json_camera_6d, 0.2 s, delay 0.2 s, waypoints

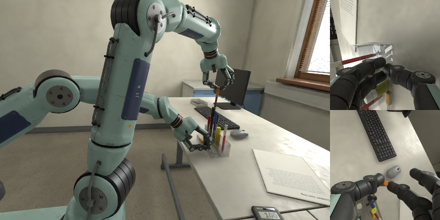R 260 -119 840, 36 64 68, 93 -18 -33, 27, tips 0 -12 176, 15 59 181, -15 15 177. L 182 163 780, 71 61 34, -68 73 10, 0, tips 0 8 176, 15 -7 178, -15 -7 178. Camera 426, 3 -95 -30
{"right": {"position": [0.260, -0.119, 0.840], "rotation": [0.087, -0.750, 0.656, 0.928, -0.178, -0.327], "gripper": 0.027, "thumb": [0.000, -0.012, 0.176], "index": [0.015, 0.059, 0.181], "middle": [-0.015, 0.015, 0.177]}, "left": {"position": [0.182, 0.163, 0.780], "rotation": [0.184, 0.305, -0.934, -0.677, 0.728, 0.105], "gripper": 0.000, "thumb": [0.000, 0.008, 0.176], "index": [0.015, -0.007, 0.178], "middle": [-0.015, -0.007, 0.178]}}

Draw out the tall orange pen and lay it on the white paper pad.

{"right": {"position": [0.300, -0.102, 0.824], "rotation": [-0.046, -0.703, 0.710, 0.892, -0.349, -0.288], "gripper": 0.012, "thumb": [0.000, -0.009, 0.174], "index": [0.015, 0.059, 0.181], "middle": [-0.015, 0.010, 0.176]}, "left": {"position": [0.182, 0.165, 0.780], "rotation": [0.183, 0.305, -0.935, -0.685, 0.721, 0.101], "gripper": 0.000, "thumb": [0.000, 0.009, 0.176], "index": [0.015, -0.008, 0.178], "middle": [-0.015, -0.008, 0.178]}}
